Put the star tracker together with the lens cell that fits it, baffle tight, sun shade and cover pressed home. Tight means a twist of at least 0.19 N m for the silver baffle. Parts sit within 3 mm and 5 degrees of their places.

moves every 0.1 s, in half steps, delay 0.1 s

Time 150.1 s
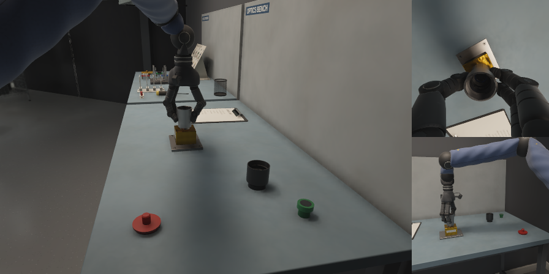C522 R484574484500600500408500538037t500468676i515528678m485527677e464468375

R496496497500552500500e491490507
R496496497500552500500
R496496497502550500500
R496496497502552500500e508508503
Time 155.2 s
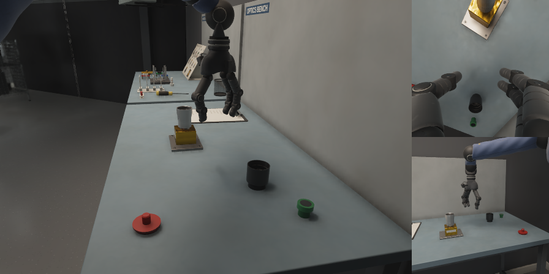C522 R513559445499600500579500562080t500448677i515550678m485550678e457458349

R571516400e509516457
R571518402e513518462
R571520404e512520465
R565526412e515522470
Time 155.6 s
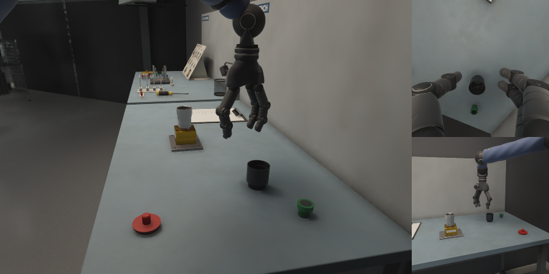C522 R529564424499600501579500562080t500448677i515550678m485550678e458460338

R553532426e518526477
R534532453e518524487
R516528478e517522495
R503514492e512514502
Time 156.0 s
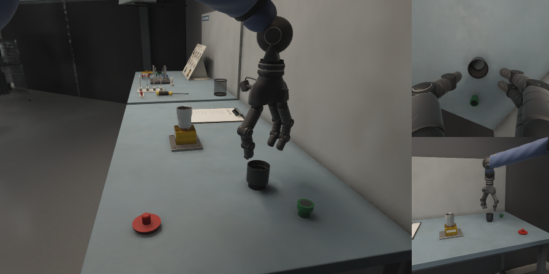C522 R539571411499600501579500562080t500448677i515550678m485550678e461464331

Re507508505
hold
hold
hold
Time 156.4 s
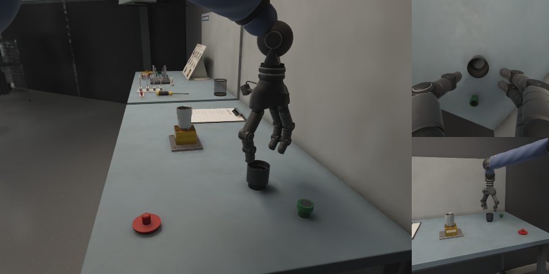C522 R540572410500600500579500562080t500448677i515550678m485550678e461465331

hold
R496498501
hold
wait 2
R488498500t500505500i500495500m500495500
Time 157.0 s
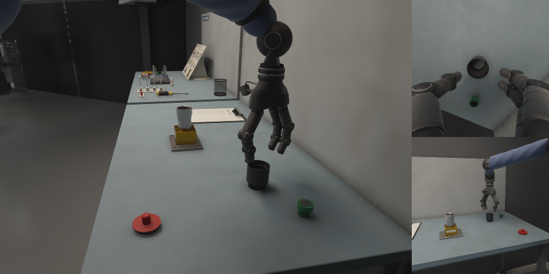C522 R540573410500600500579500562080t500448677i515550678m485550678e461465331

R480502501
R482522499i500495500
R488546500t500504500i500497500m500497500
R496558499t500501500i500499500m500499500
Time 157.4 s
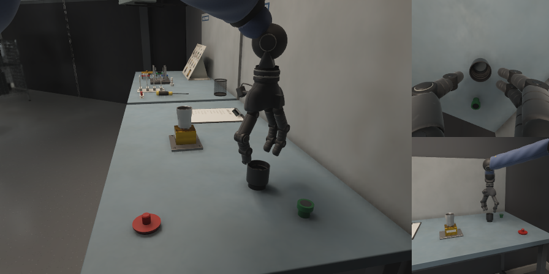C522 R536577411500600500579500562071t500453677i515546678m485546678e463468328

R498556500e525534496
R496540499e519526497
R496522499e512520498
R496508497e510514502
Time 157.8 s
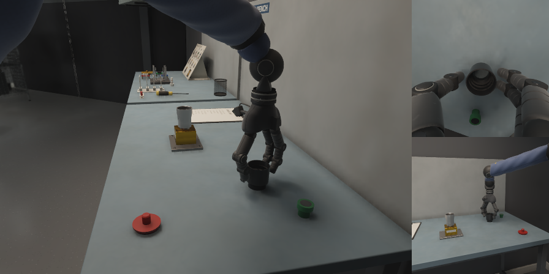C522 R536587411500600500579501562069t500454677i515545678m485545678e466472328

R498500498e508510503
Re506506503
hold
Rt500504500i500496500m500496500
Rt500505500i500495500m500495500
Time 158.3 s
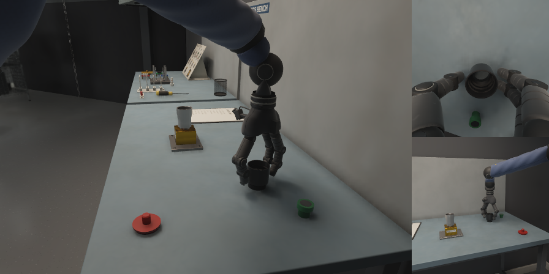C522 R536589411500600500579500562069t500454677i515545678m485545678e467473327

Rt500505500i500495500m500495500
Rt500505500i500495500m500495500
Rt500505500i500495500m500495500
Rt500505500i500495500m500495500
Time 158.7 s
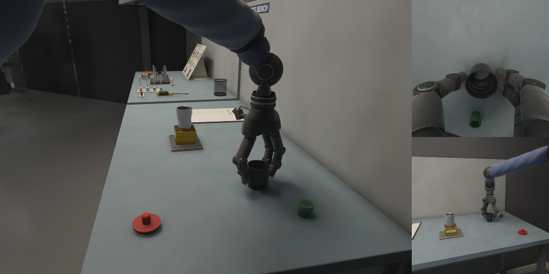C522 R536589411500600500579500562059t500459677i515540678m485540678e467473327

Rt500506500i500494500m500494500
Rt500501500i500494500m500499500
Rt500507498i500495499m500495499
Rt500519494i500487496m500486496
Rt500530489i500479493m500477493
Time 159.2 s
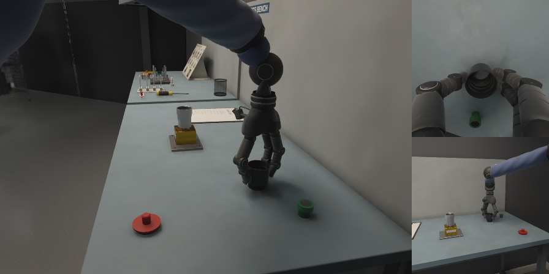C522 R536589411500600500579500562052t500462677i515536679m485537679e467473327

Rt500532489i500476493m500475493
R498494500t500532489i500476493m500475493
R498482500t500531489
R496464501
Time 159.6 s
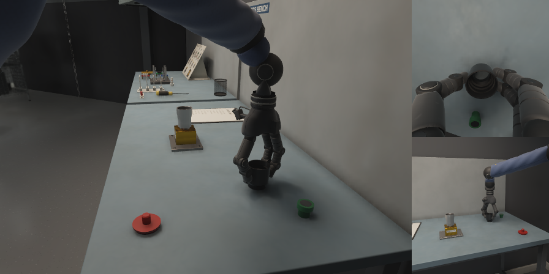C522 R536589411500600500579500562049t500465676i515535678m485536678e467473327

R484440513
R472422532500498498500
R456422556e479466539
R441436575500498500500e485470550
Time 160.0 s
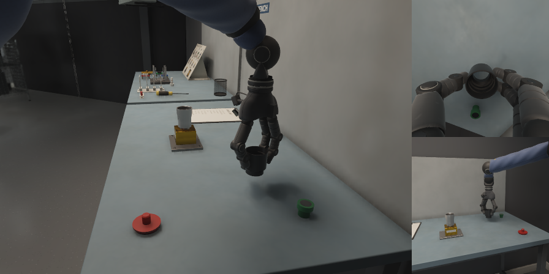C522 R533575416501600500578499562049t500465676i515535678m485536678e461465331

R435450584500496502500e491476553
R435458588e493480556
R435460588502498500500e491484555
R433460588502496500500e489484555
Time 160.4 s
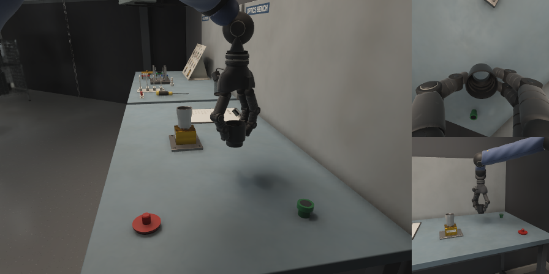C522 R521566433501600499577500564048t500465676i515535678m485536678e459460340

R431458588e488482559
R431458588502498502500e487482563
R433460588502498502500e483484564
R435460588502496500500
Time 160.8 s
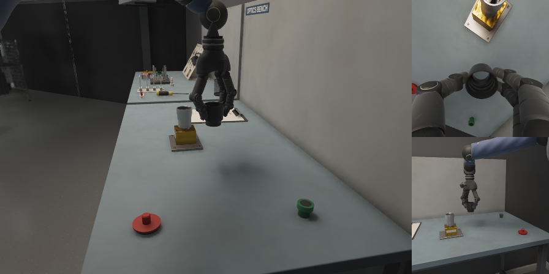C522 R504557455501600499576500565048t500465676i515535678m485536678e453453357

R433460588502496500500
R433462586
R435474582502498500500
R443490574e500508559
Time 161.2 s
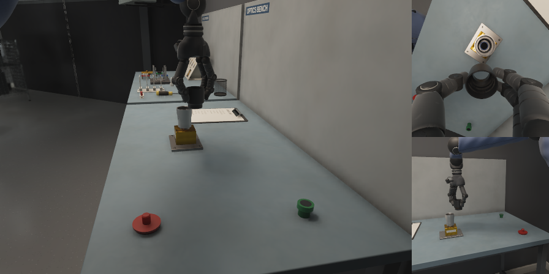C522 R492550472501600500574500567048t500465676i515535678m485536678e448450368

R463508549502498502500e525528535
R485520520502498502500e532532514
R496514501
hold
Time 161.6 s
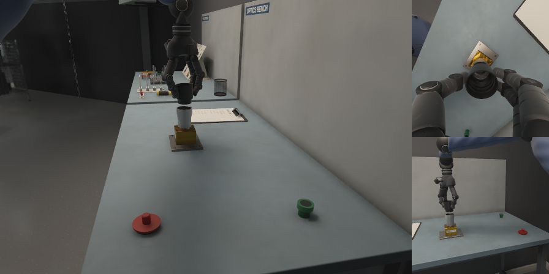C522 R484552484500600499573500568048t500465676i515535678m485536678e449453376

hold
R496496499
hold
R498502498
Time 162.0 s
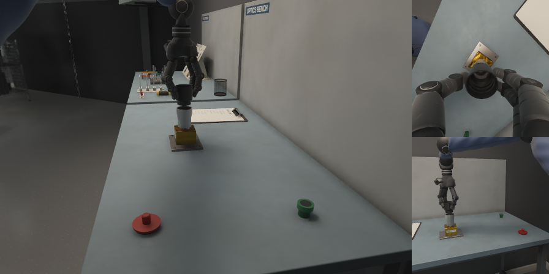C522 R483552484500600500573500568048t500465676i515535678m485536678e450453376

R499506496
R497506495
R497506495
R496506497
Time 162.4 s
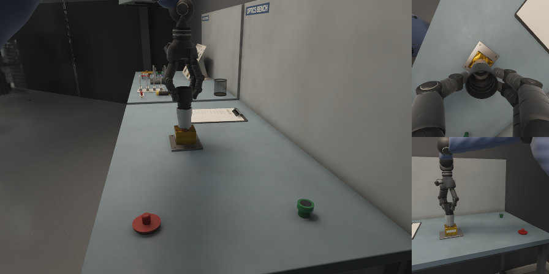C522 R483554483500600500573500568048t500465676i515535678m485536678e451454376

R496508497
R498506498
R498506498
R496508499
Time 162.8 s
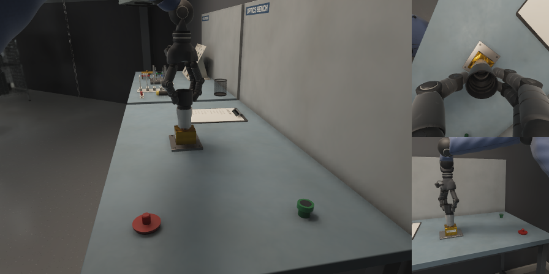C522 R483556483500600500573500568048t500465676i515535678m485536678e452455375

R496506499
R498506498
R498506498
R498510498
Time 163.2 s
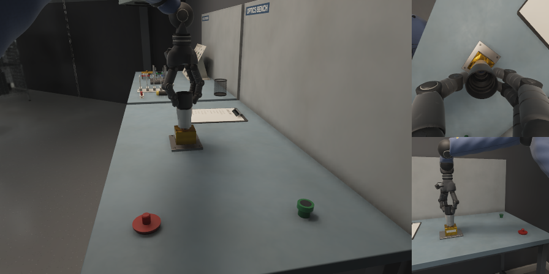C522 R483558483500600500573500568048t500465676i515535678m485536678e453456375

R498514498
R498518498
R498522498
R498526498
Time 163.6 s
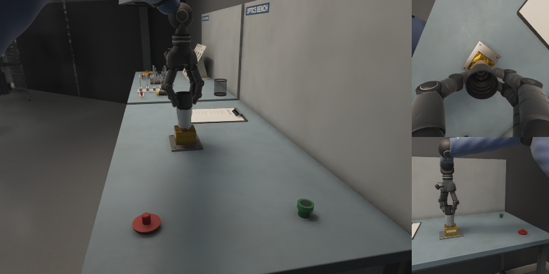C522 R483558483501600501573499568048t500465676i515535678m485536678e454456375

R498528500
R500532500
R498498500500500500500
hold
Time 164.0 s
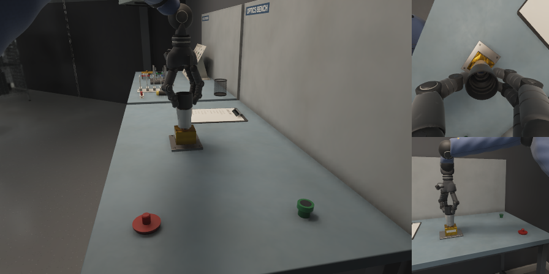C522 R483559483501600501573499568048t500465675i515535677m485536677e454457375

hold
hold
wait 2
R498494500
R498492500
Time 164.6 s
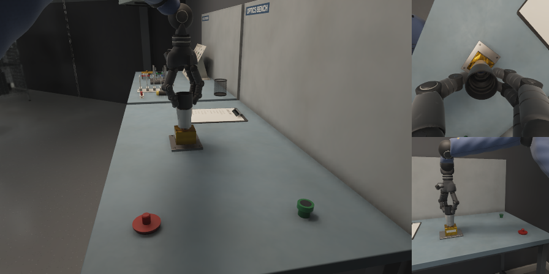C522 R483559483501600501573499568048t500464676i515534677m485536677e454457375

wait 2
Rt500516496i500488498m500487498
Rt500499500i500499500m500499500
Rt500499500i500501500m500501500
Rt500498500i500503500m500503500
R496492497t500498500i500504500m500504500
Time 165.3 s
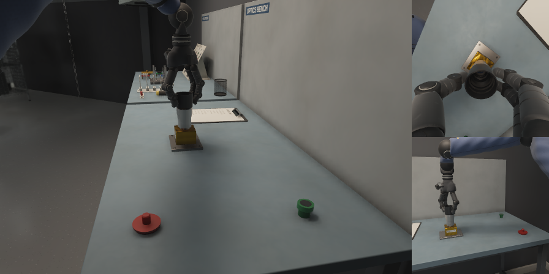C522 R483558483501600501573499568053t500462676i515536678m485537678e454456375

R496488497t500493500i500508500m500508500
R498478498t500491500i500508500
R498464498t500494500
R497434495t500497500
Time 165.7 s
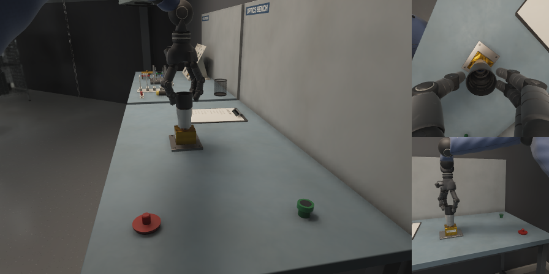C522 R483555483501600501573499568067t500454676i515544678m485544678e453455374

R494412485498498502500
R489434443
R486474400
R488508376500498500500e524512382
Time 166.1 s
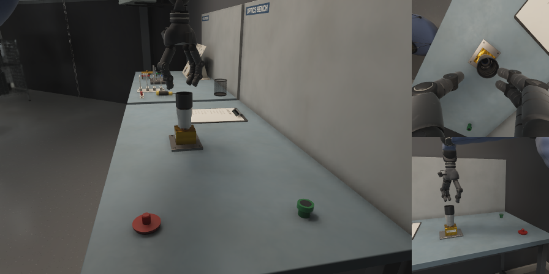C522 R482541475500600500573500569070t500453676i515545678m485545678e447449370

R486528376e527522385
R483534382
R483534386e509520396
R481534383e466486401
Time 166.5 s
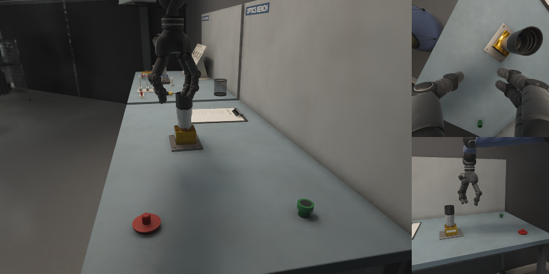C522 R480547449500600501572499569070t500453676i515545678m485545678e452454343

R482532379498498500500e454482401
R482530375498498500500e475508396
R486534378e489528395
R486536380498498502500e487534396
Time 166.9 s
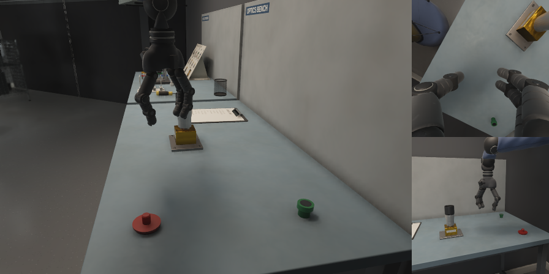C522 R476555423500600501571499570070t500453676i515545678m485545678e445453318

R483534382e480534399
R483532382e472532402
R482532379e464530403
R484534380498498500500e455530405
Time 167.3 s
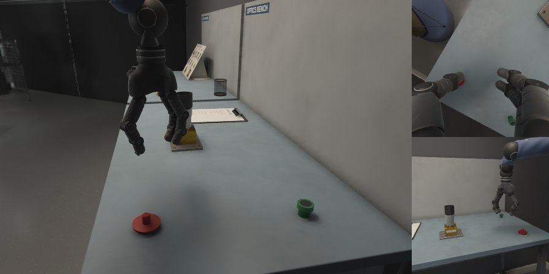C522 R473563396500600501571500571070t500453676i515545678m485545678e440461293

R485538382e450530411
R485548394
R488554413
R493548446496498501500
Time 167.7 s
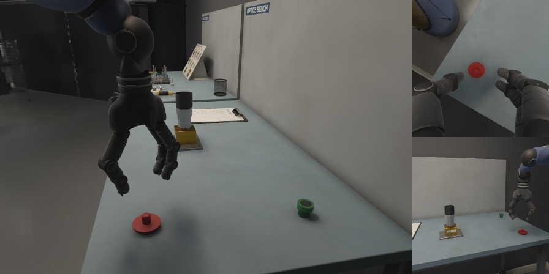C522 R470573372500600501570499572070t500453676i515545678m485545678e429468272

R496536477
R496520497
R498504502
hold
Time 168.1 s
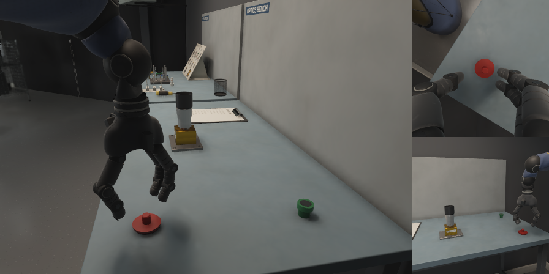C522 R470581367499600500569501572070t500453676i515545678m485545678e428472267

hold
R499506506t500503500i500497500m500497500
R502516511t500512500i500488500m500488500
R502532511
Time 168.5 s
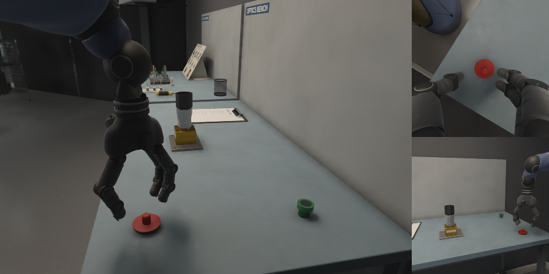C522 R470582368499600499569501572063t500457676i515542678m485542678e430473268

R499544508t500512500i500488500m500488500
R497538506t500503500i500498500m500498500
R498522502t500508498i500494499m500494499
R498508500t500503500i500497500m500497500
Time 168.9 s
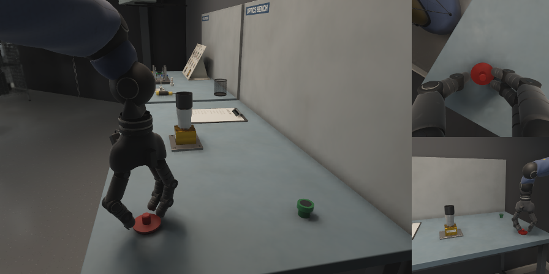C522 R470590369499600499569501572044t500466676i515533678m485533678e434476269

Rt500504500i500495500m500495500
Rt500502501i500496500m500496500
Rt500510497i500492498m500492498
Rt500503500i500497500m500497500
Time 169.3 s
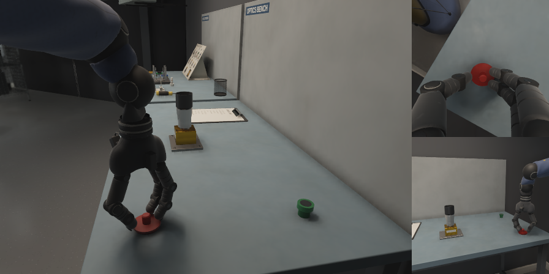C522 R470591369499600499569501572034t500471676i515527678m485528678e435477269

Rt500503501i500497501m500497501
Rt500501502i500498501m500498501
Rt500503501i500496501m500496501
Rt500505500i500495500m500495500
R498498502t500505500i500495500m500495500
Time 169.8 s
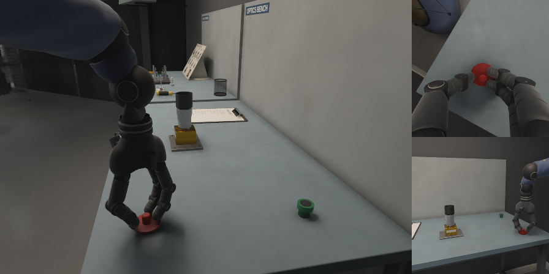C522 R470591369499600499569501572024t500477677i515523678m485523678e435477269

Rt500505500i500494500m500494500
Rt500505500i500495500m500495500
Rt500505500i500495500m500495500
Rt500505500i500495500m500494500
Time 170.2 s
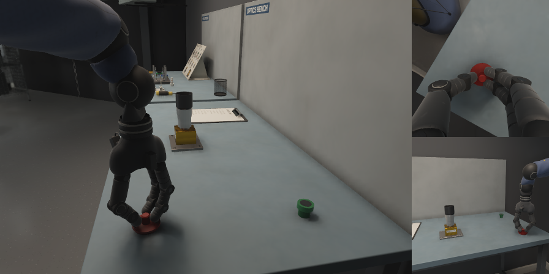C522 R470591369499600499569501572011t500483677i515516678m485517678e435477269

Rt500499500i500495500m500499500
Rt500504499i500497499m500496499
Rt500513494i500491496m500490495
Rt500522490i500486493m500484493
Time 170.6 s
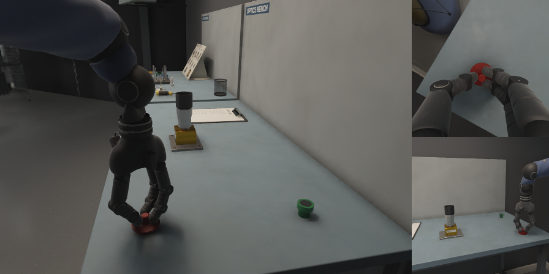C522 R470591369499600499569501572007t500485677i515513678m485514679e435477269

R498496500t500517492i500489495m500487494
R498482500i500489495
R497464504m500486495
R499438518
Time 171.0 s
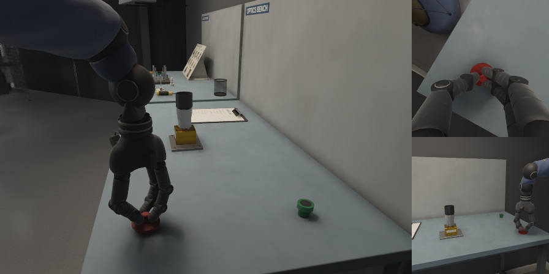C522 R470590369499600499569501572003t500487676i515511677m485513678e434476269

R502420537
R505422566t500517492i500488495m500485494
R509432591500500500500t500519491i500486494m500484493
R510444607t500521489i500485493m500482491e546466591
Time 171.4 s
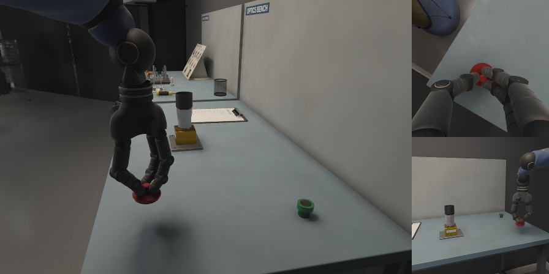C522 R471574377500600500569501572003t500487676i515511677m485513678e433469275

R511454613t500522489i500484493m500481491e547468597
R511456615e544472599
R509456615e538474598
R509456613e532474599
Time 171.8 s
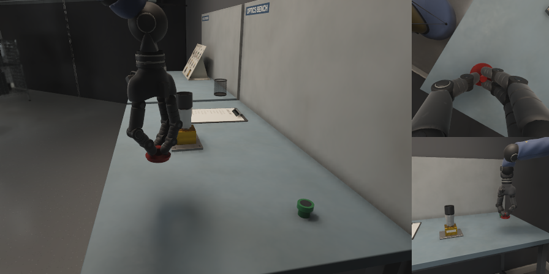C522 R474562404499600499569501572002t500488676i515510677m485513678e444459302

R510456611e524474599
R510456611e516474600
R510456609e507474601
R510456609e503474602
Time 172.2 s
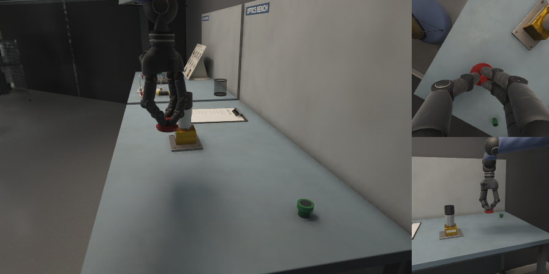C522 R476554426499600499569502572002t500488676i515510677m485513678e446453320

R510454609e499476603
R512454611e492478606
R510456609e486480607
R510456609502500498500e484484609
